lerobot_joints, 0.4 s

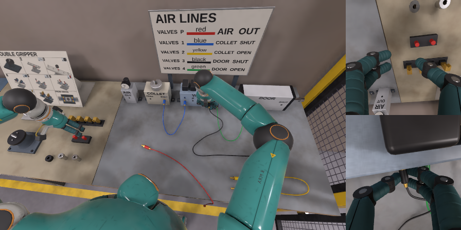R joints 82 48 -70 77 -108 87 -40, 587 -232 53, 19 -17 -97, -8 -98 16, 5, tips 0 -11 144, 12 12 146, -12 11 146. L joints 76 96 -57 128 -78 85 132, 348 320 161, 10 -1 -100, 16 99 0, 40, tips 0 29 145, 12 -28 147, -12 -28 146. Torso joints 487. Base. Camera 106 -171 732, 51 14 -85, 13 -99 -8
{"right_j1.pos": 82.0, "right_j2.pos": 47.8, "right_j3.pos": -69.6, "right_j4.pos": 76.6, "right_j5.pos": -107.9, "right_j6.pos": 86.9, "right_j7.pos": -40.2, "right_grip.pos": 4, "right_thumb_x.pos": 0.0, "right_thumb_y.pos": -10.8, "right_thumb_z.pos": 144.3, "right_index_x.pos": 11.5, "right_index_y.pos": 11.9, "right_index_z.pos": 146.2, "right_middle_x.pos": -11.5, "right_middle_y.pos": 10.7, "right_middle_z.pos": 146.1, "left_j1.pos": 76.2, "left_j2.pos": 96.4, "left_j3.pos": -57.4, "left_j4.pos": 128.1, "left_j5.pos": -78.1, "left_j6.pos": 85.1, "left_j7.pos": 132.1, "left_grip.pos": 32, "left_thumb_x.pos": 0.0, "left_thumb_y.pos": 29.0, "left_thumb_z.pos": 145.2, "left_index_x.pos": 11.5, "left_index_y.pos": -27.9, "left_index_z.pos": 146.6, "left_middle_x.pos": -11.5, "left_middle_y.pos": -27.9, "left_middle_z.pos": 146.5, "t1.pos": 487.5, "forward.pos": 0.0, "left.pos": 0.0, "turn_left.pos": 0.0}

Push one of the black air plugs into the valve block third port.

{"right_j1.pos": 82.3, "right_j2.pos": 46.9, "right_j3.pos": -69.7, "right_j4.pos": 74.4, "right_j5.pos": -107.8, "right_j6.pos": 86.6, "right_j7.pos": -41.5, "right_grip.pos": 0, "right_thumb_x.pos": 0.0, "right_thumb_y.pos": 12.8, "right_thumb_z.pos": 130.9, "right_index_x.pos": 11.5, "right_index_y.pos": -7.7, "right_index_z.pos": 136.9, "right_middle_x.pos": -11.5, "right_middle_y.pos": -8.2, "right_middle_z.pos": 137.1, "left_j1.pos": 76.2, "left_j2.pos": 96.2, "left_j3.pos": -57.5, "left_j4.pos": 127.9, "left_j5.pos": -78.1, "left_j6.pos": 85.1, "left_j7.pos": 132.1, "left_grip.pos": 31, "left_thumb_x.pos": 0.0, "left_thumb_y.pos": 29.1, "left_thumb_z.pos": 145.2, "left_index_x.pos": 11.5, "left_index_y.pos": -28.4, "left_index_z.pos": 146.5, "left_middle_x.pos": -11.5, "left_middle_y.pos": -27.6, "left_middle_z.pos": 146.4, "t1.pos": 487.4, "forward.pos": 0.0, "left.pos": 0.0, "turn_left.pos": 0.0}
